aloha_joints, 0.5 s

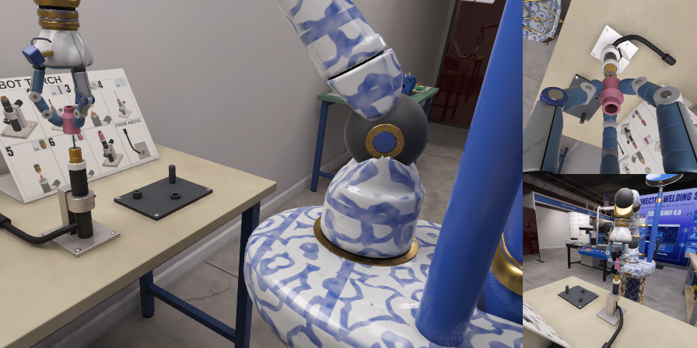R joints -10 33 1 75 -1 72 14, 584 100 257, 0 0 -100, 100 -4 0, 24, tips 0 -18 147, 18 10 146, -19 11 147. Torso joints 531. Camera -16 543 450, 40 -83 -38, -88 -46 7
[-0.178, 0.575, 0.018, 1.308, -0.013, 1.254, 0.241, 0.17, 0.000, -0.018, 0.147, 0.018, 0.010, 0.146, -0.019, 0.011, 0.147, 0.531]

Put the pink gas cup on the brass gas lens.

[-0.179, 0.584, 0.018, 1.332, -0.012, 1.221, 0.244, 0.06, 0.000, -0.011, 0.144, 0.012, 0.006, 0.143, -0.011, 0.006, 0.143, 0.531]
